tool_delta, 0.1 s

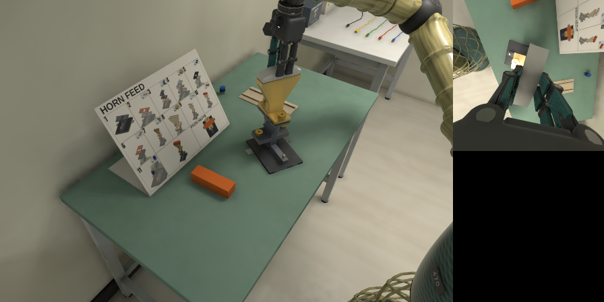R 160 462 814, -2 100 0, -42 -1 91, 33. Base. Camera 781, 1 70 71, 100 -1 0

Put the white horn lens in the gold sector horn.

R500500505500500500489 B500500500
